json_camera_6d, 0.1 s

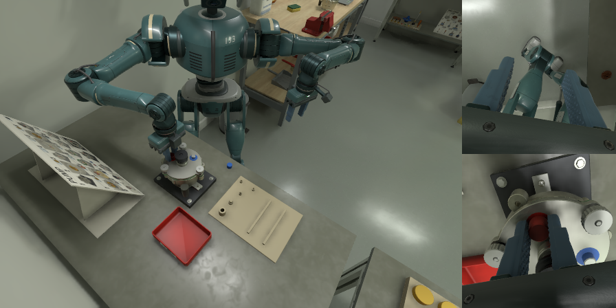R -203 4 813, -6 63 77, 59 -60 54, 20. L 244 -147 909, -6 62 78, -84 39 -38, 52. Base. Camera 777, 6 -63 -77
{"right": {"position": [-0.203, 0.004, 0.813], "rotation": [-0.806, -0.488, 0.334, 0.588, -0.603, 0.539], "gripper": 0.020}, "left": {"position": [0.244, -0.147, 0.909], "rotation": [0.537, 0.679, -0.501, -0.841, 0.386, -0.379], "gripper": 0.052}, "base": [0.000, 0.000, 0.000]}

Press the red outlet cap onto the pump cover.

{"right": {"position": [-0.203, 0.004, 0.813], "rotation": [-0.806, -0.489, 0.333, 0.588, -0.604, 0.538], "gripper": 0.000}, "left": {"position": [0.244, -0.147, 0.910], "rotation": [0.537, 0.679, -0.501, -0.841, 0.386, -0.379], "gripper": 0.052}, "base": [0.000, 0.000, 0.000]}
